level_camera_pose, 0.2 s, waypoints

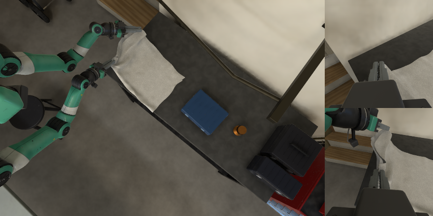R -291 1005 458, 44 56 70, 84 0 -54, 3. L -141 1001 655, 87 41 25, 28 0 -96, 3. Base. Camera 1139, -1 98 19, 100 1 0
R427751365544556570584500446003 L465750414587541525528500404003 B500500500

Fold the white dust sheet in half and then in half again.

R427749364546554571584500446000 L465748413588539526528500404000
